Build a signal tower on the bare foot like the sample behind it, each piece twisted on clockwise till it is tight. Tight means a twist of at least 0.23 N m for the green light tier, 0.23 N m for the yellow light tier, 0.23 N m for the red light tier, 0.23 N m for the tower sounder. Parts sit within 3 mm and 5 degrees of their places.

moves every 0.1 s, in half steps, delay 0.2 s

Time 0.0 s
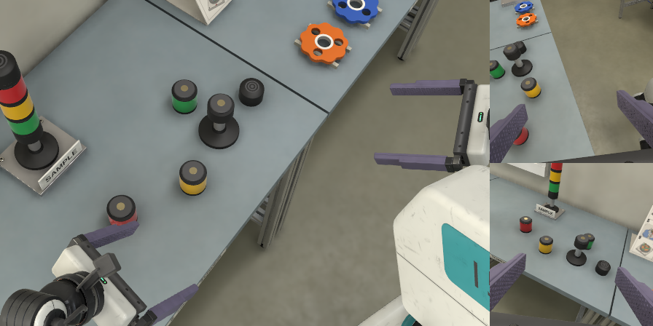C563 R578742390417549527527492596128e681767362 L487750329552568552570502429128e457745231

hold
B505500498
B518500492
B534500484
B545499479
B548499478
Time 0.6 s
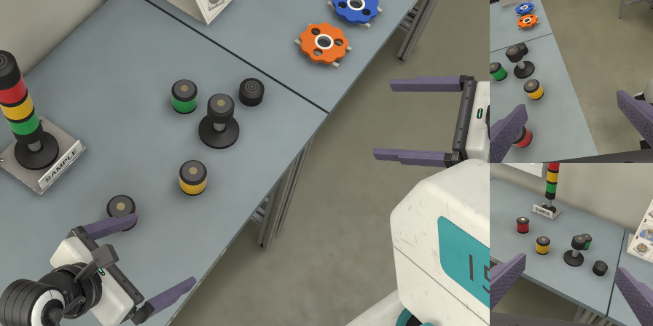C563 R577741396418549529529492595128e679767365 L484749337553568552568502427128e451745240

B544499480
B532499486
B514500493
hold
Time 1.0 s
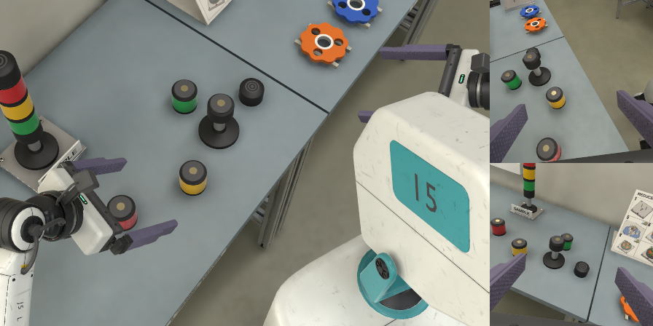C563 R574742414420549534535493593128e674767376 L478750361556568548564501423128e439745265

hold
hold
hold
hold
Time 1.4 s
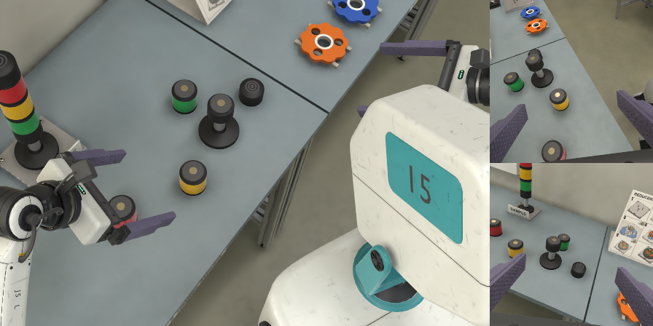C563 R574742413420549534535492593128e674767376 L478750360556568548564502423128e439745265

hold
R490508506501498502500 L502510515500498500492
R475520513500496504493 L503522536500494500474
R455534522500494507500 L503538563500490500500
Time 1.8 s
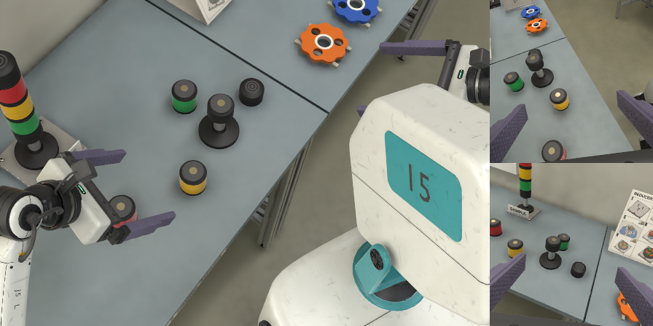C563 R572743414419548533534492594128e673767376 L478751363555568548565502424128e439746266

R440546529502492511487 L504554584500484500462
R429554529501492513500 L508562598499482498500
R424558525502492515494 L508564603500482500481
R423560519502496515500 L505566605500482500500
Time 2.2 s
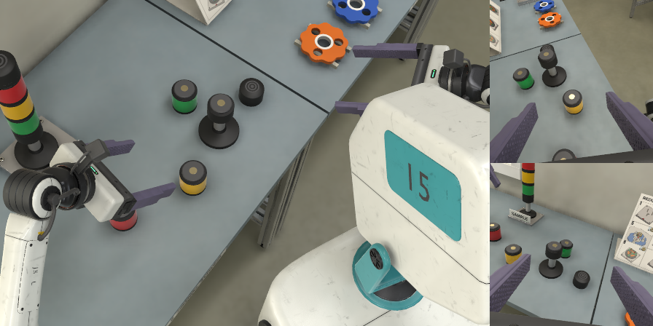C563 R561752419414542529530495595115e670773375 L479761379551568553572501430090e440752278

R424562513502498515494 L505566605500480500497
R422562507502500515500 L506568604500480500500
R421562505500502516493 L506566604503480501500
R421560501500504516500 L507566605503480501500
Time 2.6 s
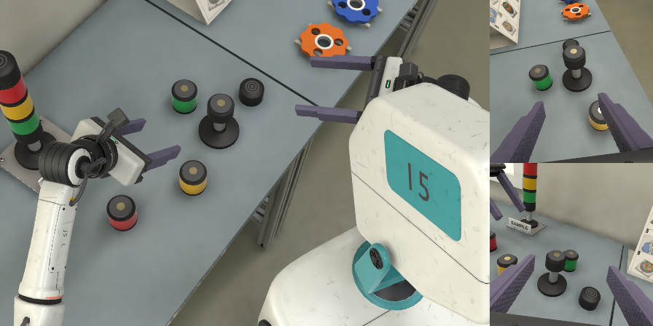C563 R541767422409530527528497596096e659784372 L481778405543568559581500442076e445760293

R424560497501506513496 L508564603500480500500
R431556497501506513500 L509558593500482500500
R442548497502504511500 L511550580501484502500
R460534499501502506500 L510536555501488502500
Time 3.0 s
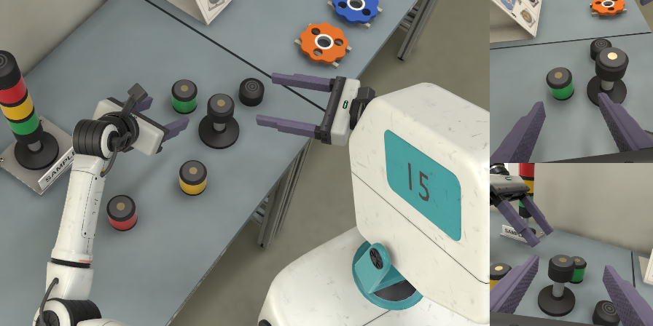C563 R525780422407520531531499595092e646795364 L483792426535568564588499452076e453765309

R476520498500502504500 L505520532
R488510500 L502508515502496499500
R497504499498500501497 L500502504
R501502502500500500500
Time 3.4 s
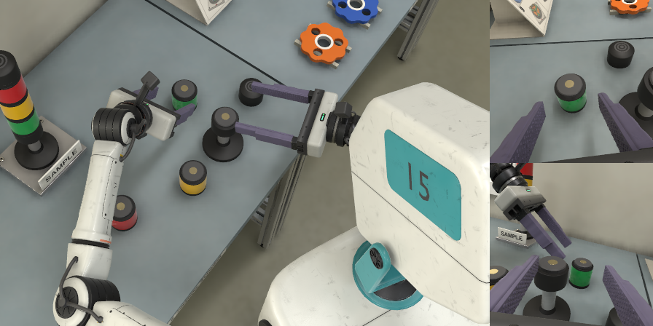C563 R520784422407518532532500595092e641798361 L485796432532568566590500456076e457766315

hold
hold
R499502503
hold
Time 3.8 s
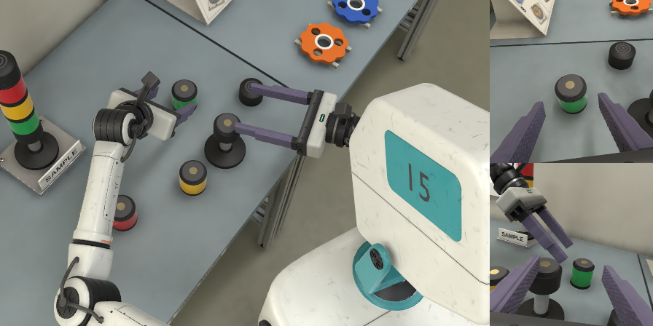C563 R520783422407517531532500595089e642798361 L485796432532568566590500457076e457766314

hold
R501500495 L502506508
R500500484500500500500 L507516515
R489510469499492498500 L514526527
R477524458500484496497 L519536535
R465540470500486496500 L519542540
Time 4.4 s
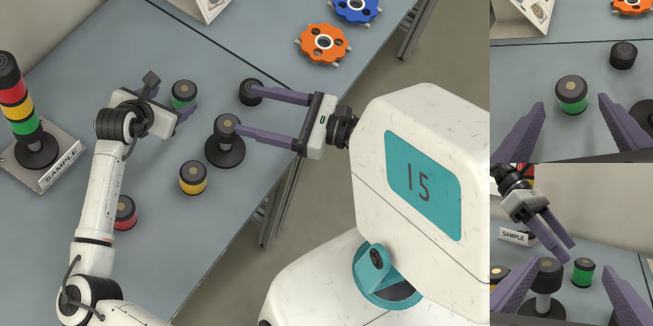C563 R520784419406518531531500595089e642798360 L485798435532568566590500457076e460767317

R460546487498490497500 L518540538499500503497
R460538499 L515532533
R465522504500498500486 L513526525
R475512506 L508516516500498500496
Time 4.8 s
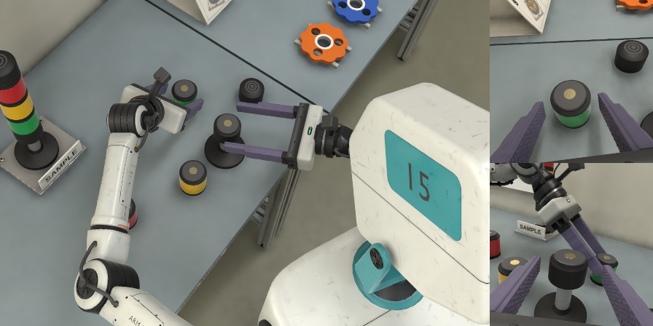C563 R511793414405521522522500598086e638798363 L490808444532569565590500456076e466768325

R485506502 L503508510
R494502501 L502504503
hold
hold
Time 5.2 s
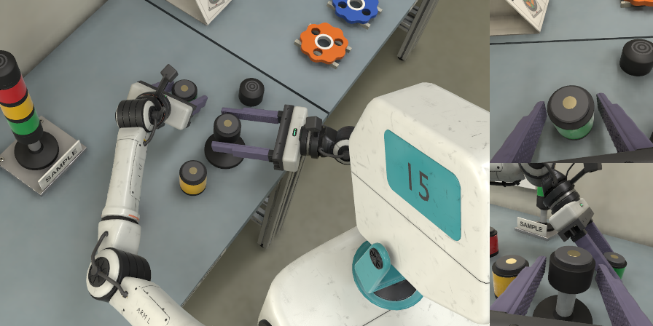C563 R507795415404521521522500598072e635799364 L491810446531569565590500457072e469768327

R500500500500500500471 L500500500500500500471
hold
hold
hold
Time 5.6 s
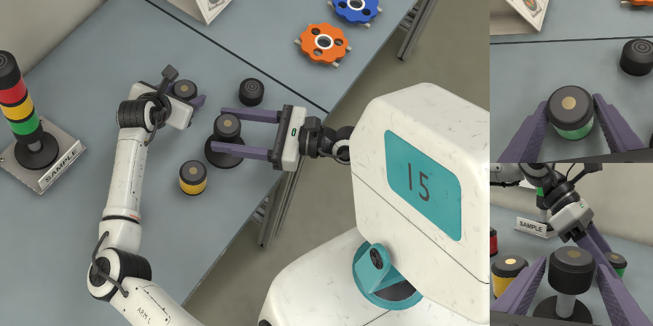C563 R507795415404521521522500598069e635799364 L491810446531569566590500457055e469768327

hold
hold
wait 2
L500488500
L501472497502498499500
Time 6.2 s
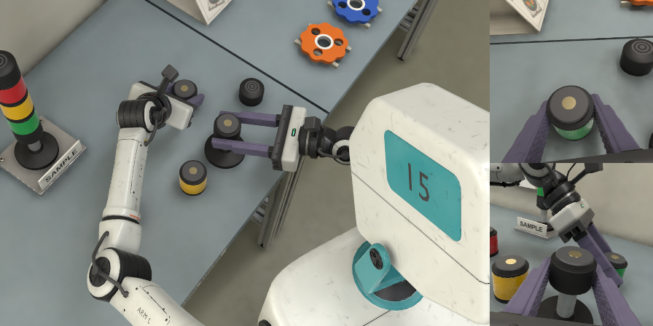C563 R507795415404521521522500598055e635799364 L492810446531569565590500457055e469768327

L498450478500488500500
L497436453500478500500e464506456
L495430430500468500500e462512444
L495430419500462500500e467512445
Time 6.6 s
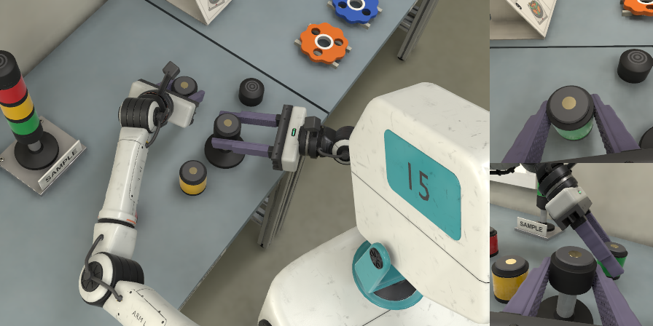C563 R507795415404521521522500598055e635799364 L491800441525568569594500465055e464768321

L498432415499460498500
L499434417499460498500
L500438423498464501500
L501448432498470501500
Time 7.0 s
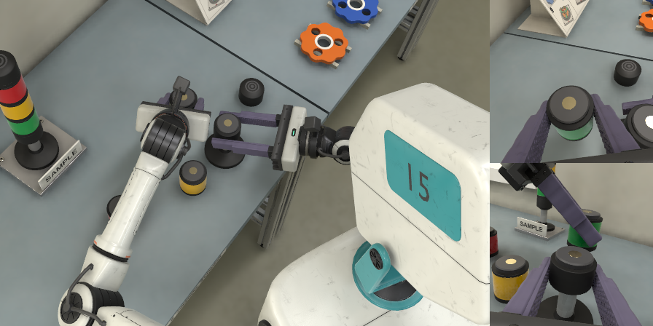C563 R507795415404521521522500598055e635799364 L491784423504568574600500495055e458770311

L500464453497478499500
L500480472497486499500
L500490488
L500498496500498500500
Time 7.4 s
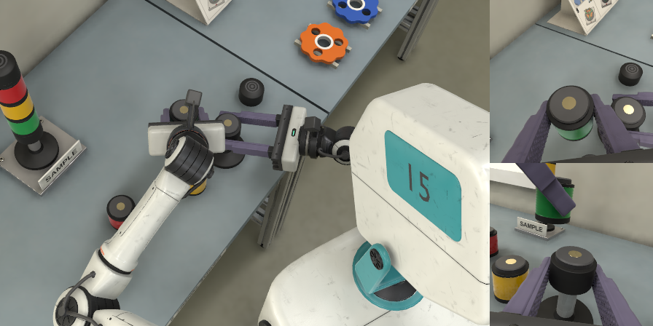C563 R507795415404521521522500598055e635799364 L491776411491568573599500512055e457769312

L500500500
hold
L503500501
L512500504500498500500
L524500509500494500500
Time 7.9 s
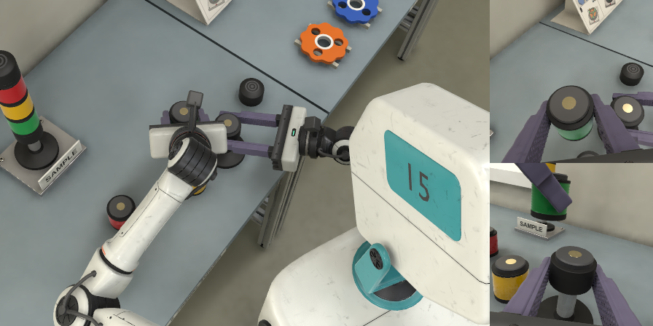C563 R507795415404521521522500598055e635799364 L491776411491568572599500513055e457769312

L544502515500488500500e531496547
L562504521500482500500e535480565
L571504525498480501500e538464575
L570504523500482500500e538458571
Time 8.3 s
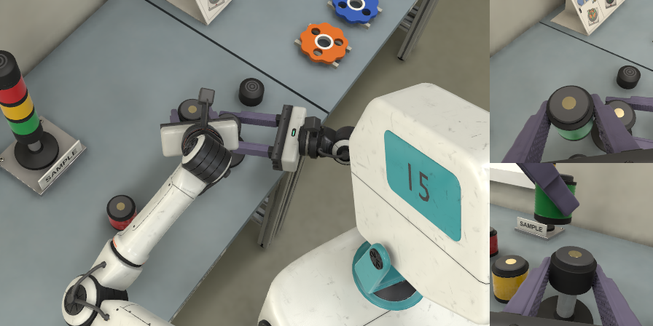C563 R507795415404521521522500598055e635799364 L500776414484568571598500522055e463767321

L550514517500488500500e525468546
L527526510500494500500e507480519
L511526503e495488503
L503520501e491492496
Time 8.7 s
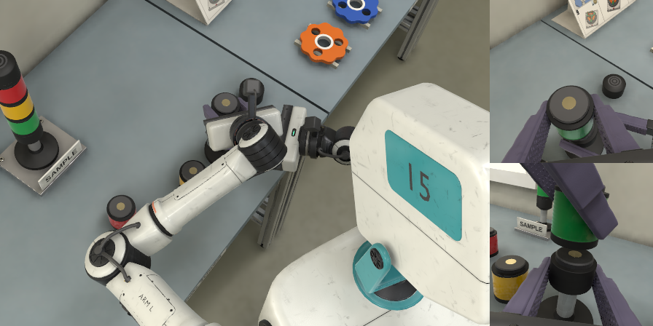C563 R507795415404520521522500598055e635799364 L511778418476568569595501532055e469760332

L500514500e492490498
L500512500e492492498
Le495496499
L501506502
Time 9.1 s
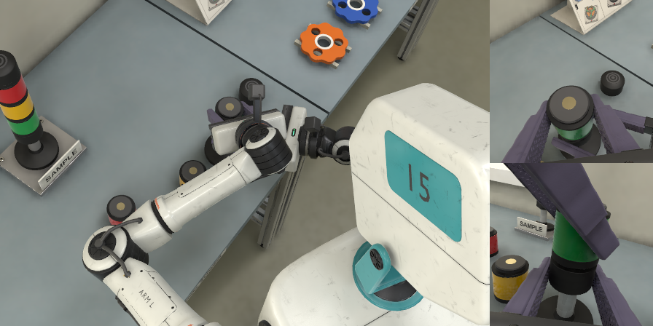C563 R507795415404521521522500598055e635799364 L512782418477568569595500532055e467758332

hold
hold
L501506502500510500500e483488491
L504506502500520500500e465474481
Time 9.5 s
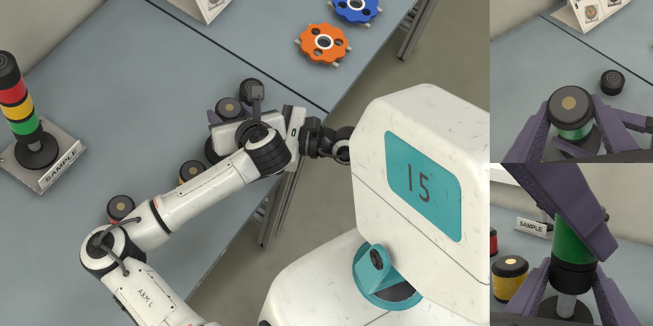C563 R507795415404521521522500598055e635799364 L512782418477568569595500532055e467757332

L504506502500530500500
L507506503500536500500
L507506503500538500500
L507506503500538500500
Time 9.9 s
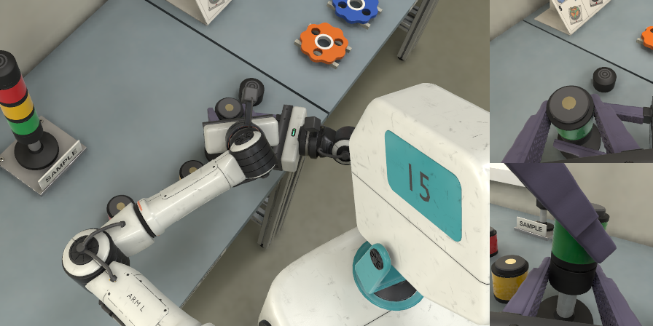C563 R507795415405521521522500598055e635799363 L512782418491568573599500512055e459753326

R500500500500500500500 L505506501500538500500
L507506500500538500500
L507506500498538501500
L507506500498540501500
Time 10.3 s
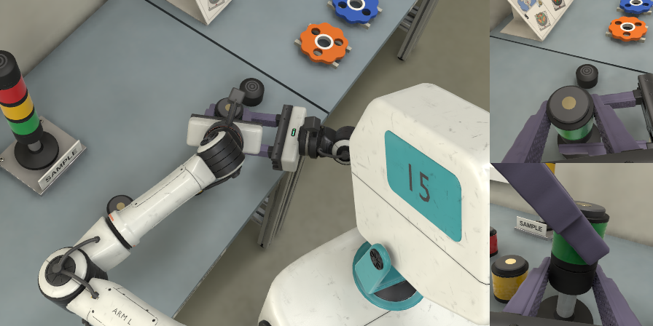C563 R507795415405521522522500598055e634799363 L514782418513568572599500483055e452751318

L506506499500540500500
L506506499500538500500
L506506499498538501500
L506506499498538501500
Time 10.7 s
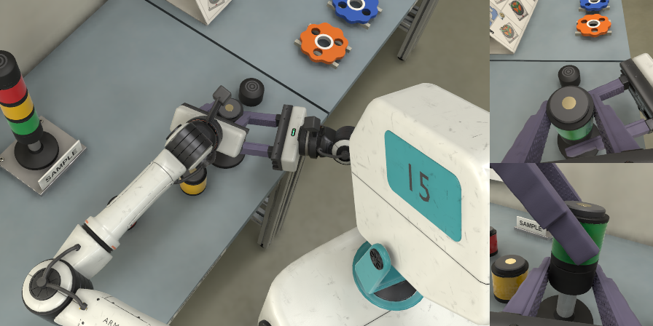C563 R507795415405521522522500598055e634799363 L515782418535568564587500451055e448748314

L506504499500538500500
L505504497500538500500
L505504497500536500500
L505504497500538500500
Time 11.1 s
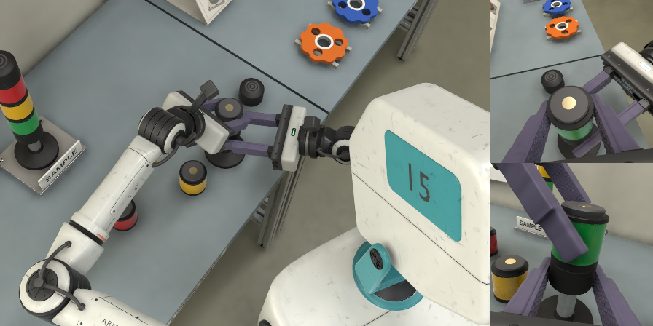C563 R507795415405522522522500598055e634799363 L516782417552568551570500428055e449748315

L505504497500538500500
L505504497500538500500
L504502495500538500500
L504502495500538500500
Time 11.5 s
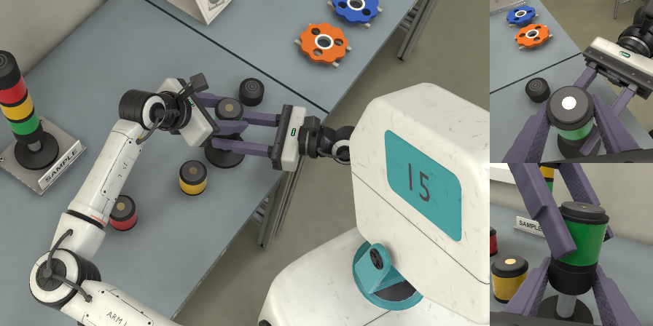C563 R507795415405521522522500597055e634799363 L516782416563568537550500413055e452748320

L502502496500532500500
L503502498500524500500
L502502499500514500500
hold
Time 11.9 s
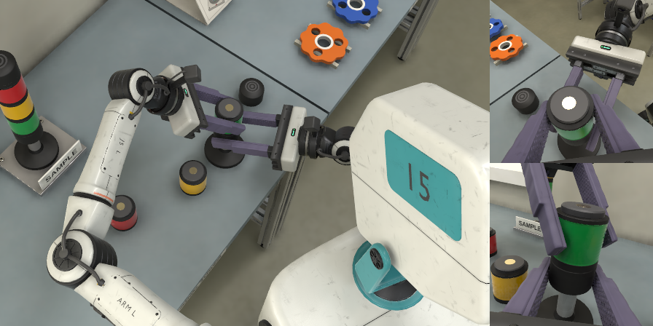C563 R507795415405521523524500597055e634799363 L517782415570568521529500404055e457747328

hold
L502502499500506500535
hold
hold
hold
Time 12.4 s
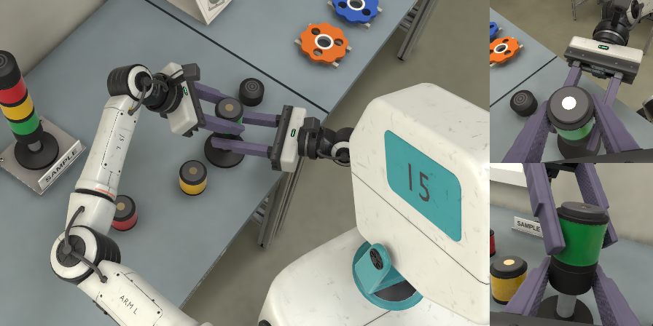C563 R507795415405521523524500597055e634800362 L517782415570568521528500404055e458747328

hold
hold
R501500502
hold
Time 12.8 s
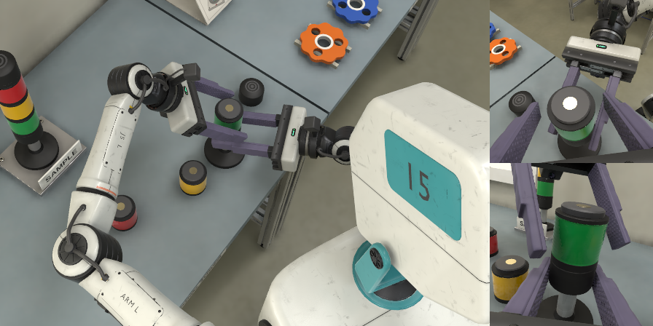C563 R507795415405521521522500598055e634799363 L517783415571568519526500404090e458747329

hold
L489498497501498502508
L473494490501494502510
L453490479499480503500
L443492467498466504500
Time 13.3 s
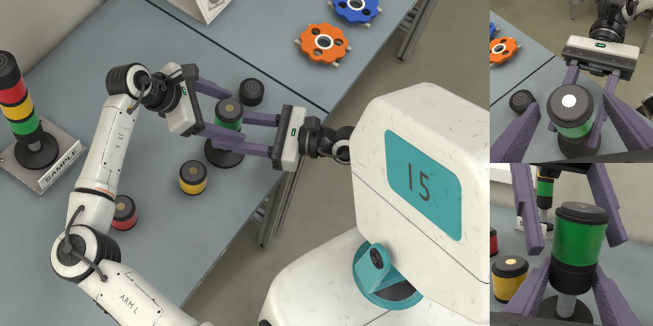C563 R507795415405521521522500598055e634799363 L514782414570569521529500404099e456747327

L445502456498456504500
L456516450498450504500
L465526446498450504500
L472532442495450503500
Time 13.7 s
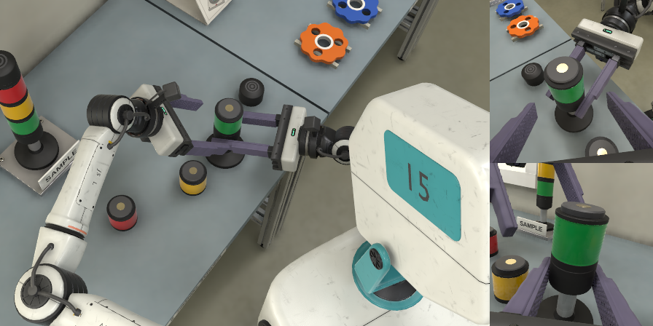C563 R507795415405521521522500598055e634799363 L502783405557571541558501418100e444747306

L476536437495450503500
L476536437495452503500
L479532442496456500500
L482526450496462500500
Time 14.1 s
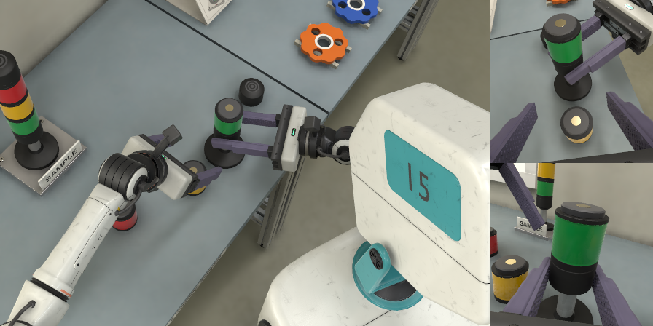C563 R507795415405521521522500598055e634799363 L496790392536574557584501446100e439746286

L486518464496472500500
L490512480497484499500
L495506491498492501500
L499502498498498501500
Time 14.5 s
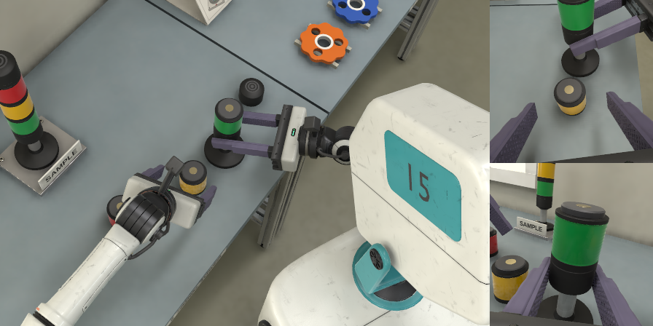C563 R507795415405521521522500598055e634799363 L493794384522575562594500466100e438746278

hold
hold
L504508507
L507516515500500500493
